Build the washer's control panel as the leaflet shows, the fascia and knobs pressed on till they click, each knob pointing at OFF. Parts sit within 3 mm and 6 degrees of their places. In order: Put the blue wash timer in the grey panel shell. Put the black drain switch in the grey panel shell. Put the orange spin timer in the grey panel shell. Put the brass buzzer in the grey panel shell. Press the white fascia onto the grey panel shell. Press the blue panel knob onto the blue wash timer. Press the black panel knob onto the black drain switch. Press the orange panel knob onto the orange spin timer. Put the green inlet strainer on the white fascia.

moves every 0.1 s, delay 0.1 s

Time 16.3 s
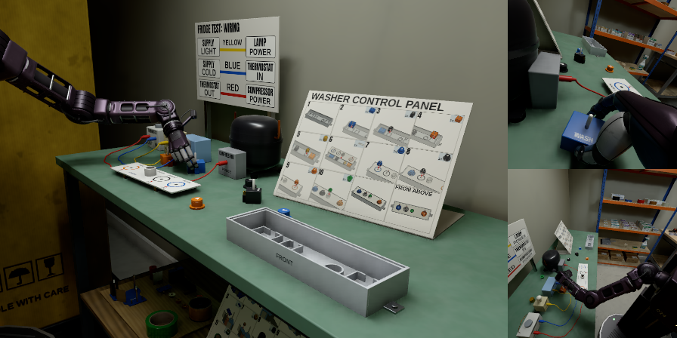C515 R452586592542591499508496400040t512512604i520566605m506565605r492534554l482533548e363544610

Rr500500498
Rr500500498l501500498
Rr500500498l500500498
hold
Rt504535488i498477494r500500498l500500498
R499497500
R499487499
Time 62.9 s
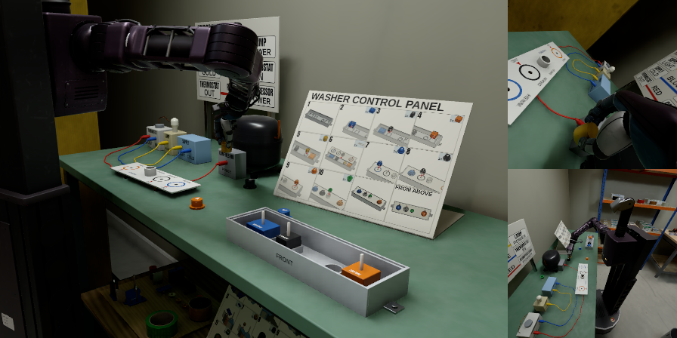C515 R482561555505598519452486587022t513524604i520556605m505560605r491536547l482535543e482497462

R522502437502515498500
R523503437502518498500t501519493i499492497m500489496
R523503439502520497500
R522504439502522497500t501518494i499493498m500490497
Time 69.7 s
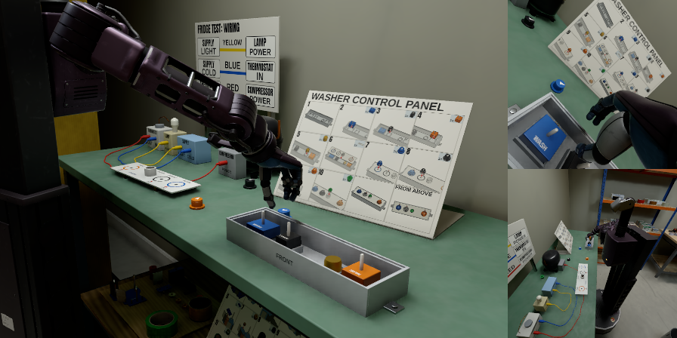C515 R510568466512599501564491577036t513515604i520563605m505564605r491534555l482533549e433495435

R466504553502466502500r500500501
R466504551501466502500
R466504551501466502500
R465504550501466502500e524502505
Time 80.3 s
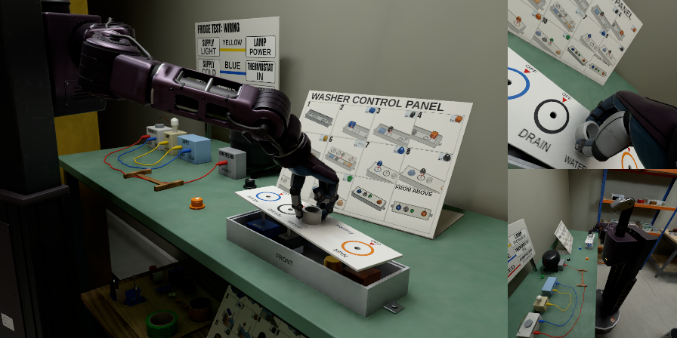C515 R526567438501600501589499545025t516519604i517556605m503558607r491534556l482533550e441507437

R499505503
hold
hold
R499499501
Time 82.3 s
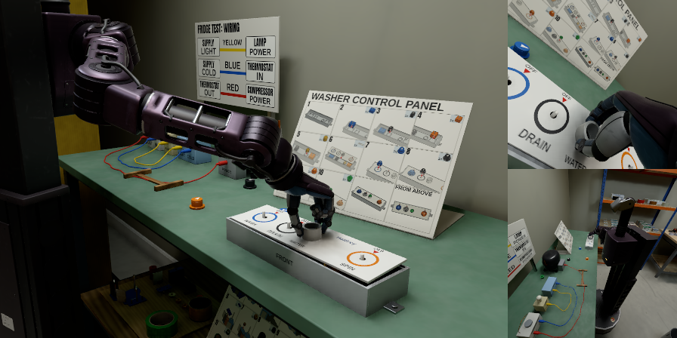C515 R526575439512599501585489551025t516519604i518556605m503558607r491534556l482533550e438517438

R497500504
R496500503500500501500
R496500501500500502500
R497501501498500503500
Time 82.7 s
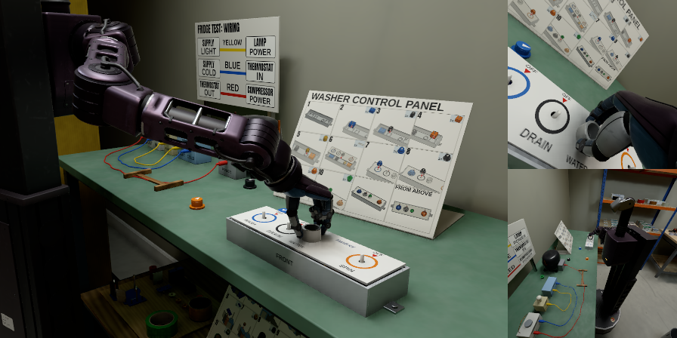C515 R525575439511599501585490551025t515520604i517557605m502559608r491534556l482533550e438516438

R499503502497500504500
R501503502497500504500
hold
R500502502
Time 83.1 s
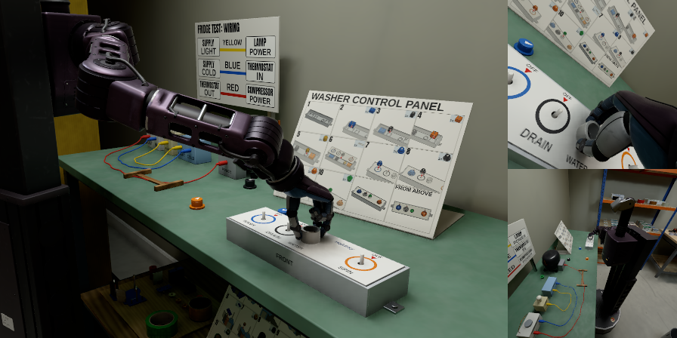C515 R525576439507600497586496551025t515520604i517557605m502559607r491534556l482533550e440514438

hold
hold
R499500502t498501500i500498500m501493498
R499499502t499500500i500499500m500498500
R499498502t500499500i500501500m500502500
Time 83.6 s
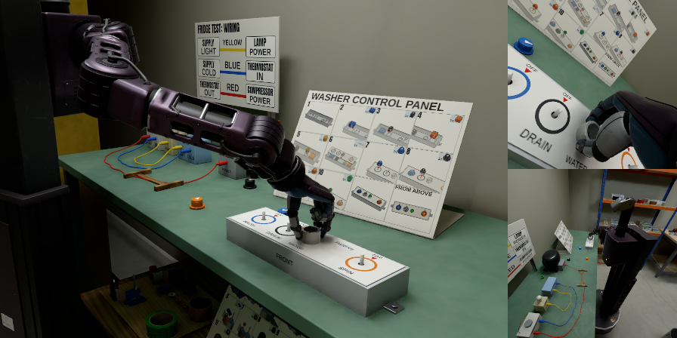C515 R525576439506600497586496551027t514518605i517557606m502558607r491534556l482533550e440514438

R499495502t500498500i500503500m499504500
R499487505500499500500t500495500i500507500m500509499
R500480511500498501500t499490500i501512500m501512498
R501484529499495503500t499492500i502508500m502508498
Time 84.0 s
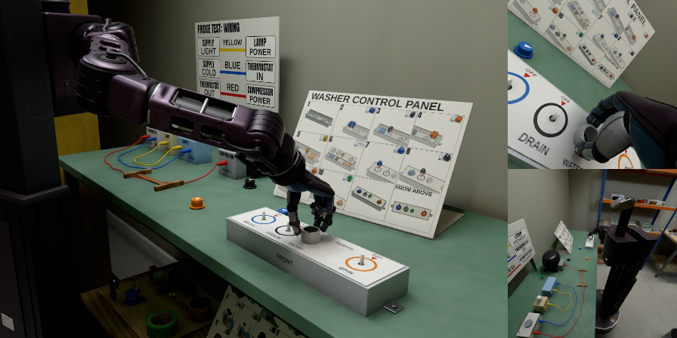C515 R525571441506600498585496553040t514513605i518564606m502567607r491534556l482533550e439511437

R503493548499492504500t499496500m503503499
R502500561499489505500t499500500
R500503565499487505500m501498500
R494507566500485505500
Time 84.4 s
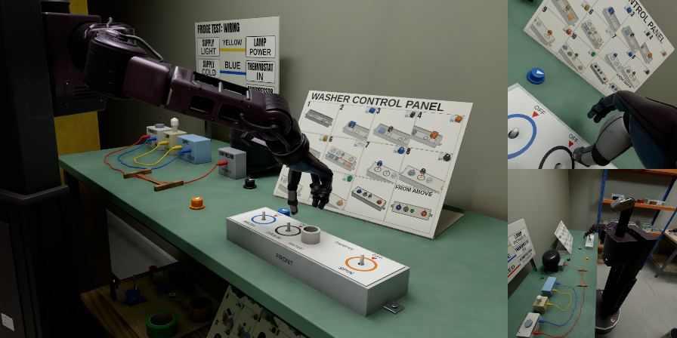C515 R526571463500600496577502564047t513509605i519568606m505570606r491534556l482533550e446505438

R488511564501484504500
R485511561501483503500
R484510558501483503500
R487509545501487503500
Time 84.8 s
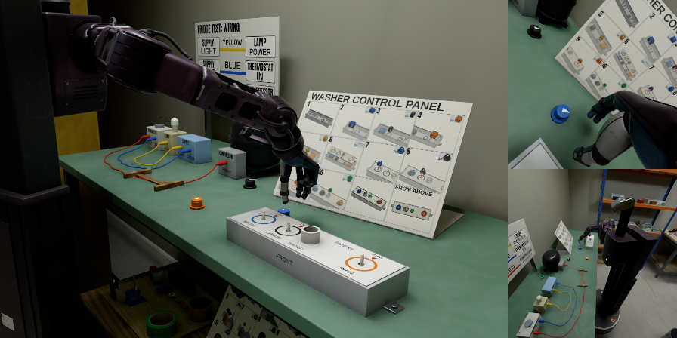C515 R521575488496600496560505580046t513510605i519568606m505569606r491534556l482533550e455504442

R490507531501491502500
R495504515501495501500
R498501506
hold
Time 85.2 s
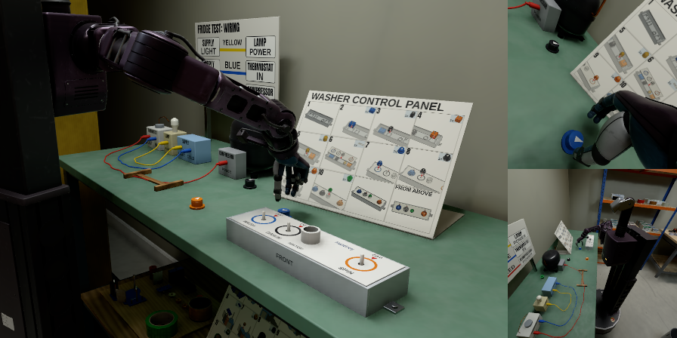C515 R518577496494600497552506585046t513510605i519568606m505569606r491534556l482533550e459504444

hold
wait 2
R499500500
hold
hold
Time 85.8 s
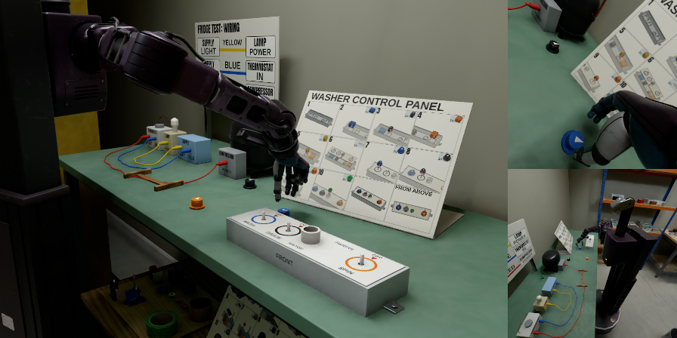C515 R518577496494600497552506585046t513510605i519568606m505569606r491534556l482533550e458504444

hold
R499510500500501499500t500504500i500498500m500498500
R498520498t500514498i500493499m500493498r500500498l501500499
R498522498t500506499i500497499m500497499r500500499l501500500
R499518500t500499500i501500500m501500500r500499500
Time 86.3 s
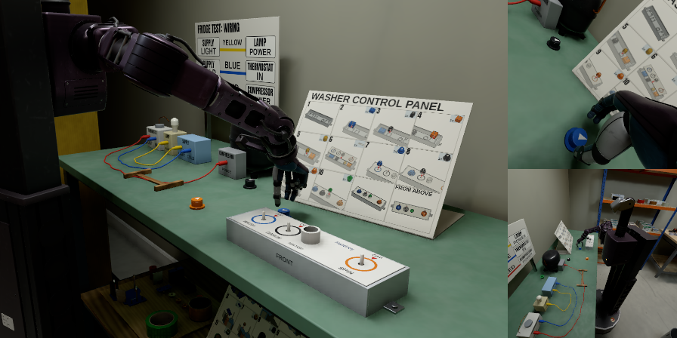C515 R518583495495600497553505585035t513517604i519564605m505565605r491534555l482533549e459507444

R499510501r500500501l500500501
hold
hold
hold
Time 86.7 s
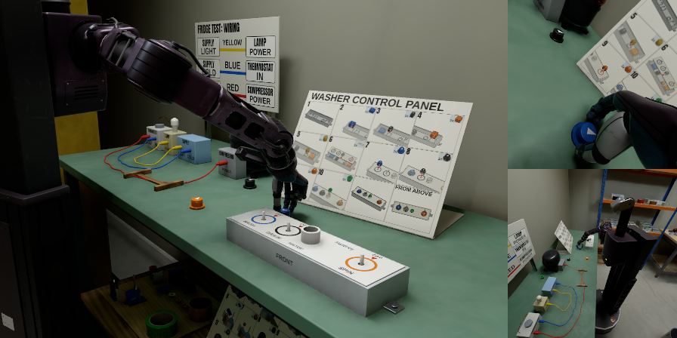C515 R518586495495600497553505585040t513513604i520566605m506566605r492534556l482533550e460508445

R500500501t500512500i500488500m500488500
R500501501t500513500
Rt500509500i499491500m499491500
R499501501t500506499i499497499m499498499r500500499l500500499
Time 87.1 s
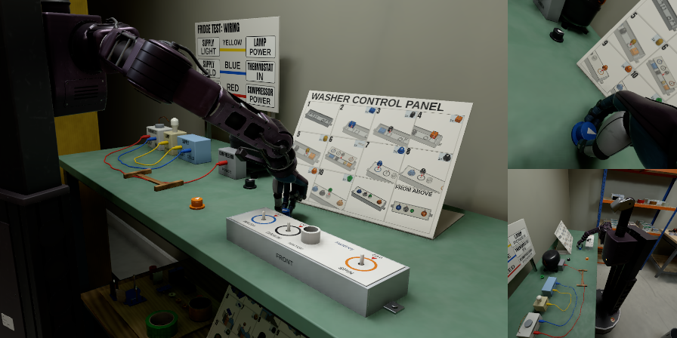C515 R518587495495600497553505585023t513521605i520556606m506557606r492534556l482533550e460508445

R499501501t501515496i499494498m499494497r500500497l500500498
Rt502523491i499490496m500490495
R500501502i499489497l501500498
R500501502t502523492i498488497m500488496r500500498l501501498
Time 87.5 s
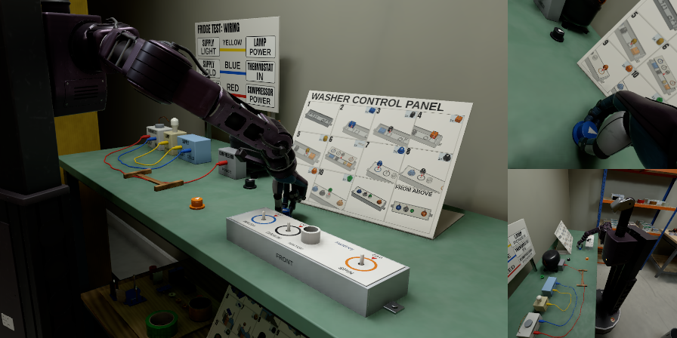C515 R518587495495600497553505585020t513524604i521556605m505557605r492534553l482533548e460508445

Rr500500498
Rr500500498l500500498
Ri498489496r500500498l500500498
hold
R499501501r500500498l500500498
R499495500499499500500
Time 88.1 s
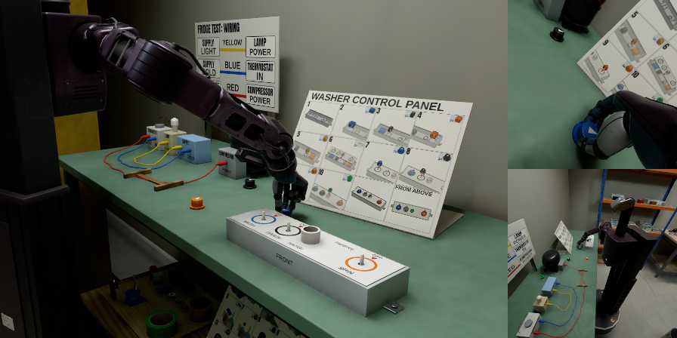C515 R518587495495600497553505585020t513523604i520555605m505556605r492534550l482534545e460508445

R498486498499497500500
R497480493500490500500r500501499l500501499
R494478485500481500500
R491476478500473501500
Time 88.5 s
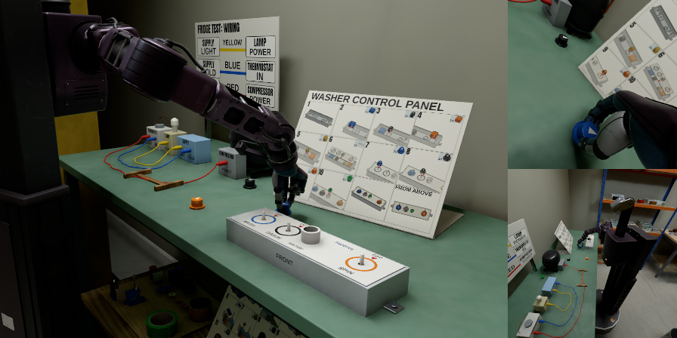C515 R516580492496600496541505591020t513523604i520555605m505556605r492535548l482534543e456508443

R489473474499469501500
R487473471499467501500r500501499l500501499
R485480468499466501500e499493499
R484487466499467501500e506483501
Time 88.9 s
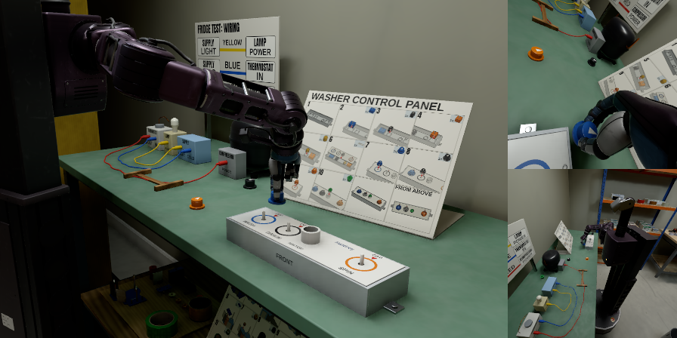C515 R510571480498600494497506600020t513523604i520555605m505556605r492535547l482535543e454507442

R484491465499468501500e508474502
R486495469499473501500e511475503
R489499476499479501500e510482505
R493501486499488501500e508490504
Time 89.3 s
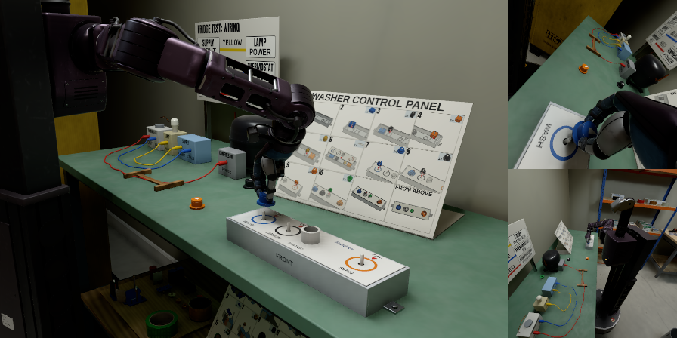C515 R504568468500600493460507591020t513523604i520555605m505556605r492536547l481535542e456498442

R497501494e506495503
hold
hold
hold
